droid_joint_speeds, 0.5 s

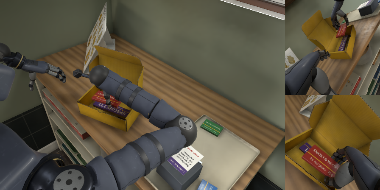R joints 87 31 -76 117 57 -93 73, 506 -50 1018, -1 0 -100, 99 13 -1, 53, tips 16 15 124, 21 83 125, 4 82 125, -13 81 122, -27 79 109. L joints 100 83 -93 125 103 -49 -12, 449 247 1024, 12 -13 -98, -63 76 -17, 96, tips 15 24 116, 22 -118 116, 4 -119 118, -12 -119 114, -28 -114 95. Torso joints 659. Base. Camera -72 -450 1653, 69 31 -66, 44 -90 3

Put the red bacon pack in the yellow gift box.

[-0.09, -0.26, -0.11, -0.33, -0.20, 0.08, 0.05, 0.60, 0.000, 0.000, 0.000, 0.000, 0.000, 0.000, 0.000, 0.000, 0.000, 0.000, 0.000, 0.000, 0.000, 0.000, 0.000, 0.00, 0.00, 0.00, 0.00, 0.00, 0.00, 0.00, 0.00, 0.000, 0.000, 0.000, 0.000, 0.000, 0.000, 0.000, 0.000, 0.000, 0.000, 0.000, 0.000, 0.000, 0.000, 0.000, 0.000, 0.000, 0.000, 0.000]
